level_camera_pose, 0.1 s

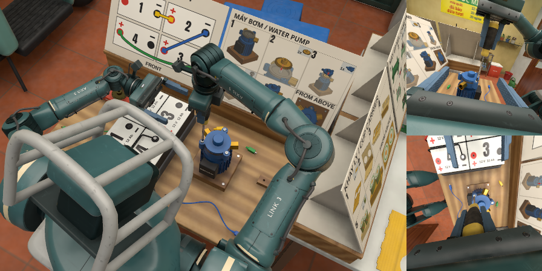R 29 849 590, -1 100 0, 38 0 92, 29. L -56 919 666, 88 1 -47, -47 -1 -88, 110. Base. Camera 1163, 3 85 52, 100 -3 0
R507712398499600500538500592029 L486730417588501453453499412110 B500500500

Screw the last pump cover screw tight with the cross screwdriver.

R507712398499600500538500592000
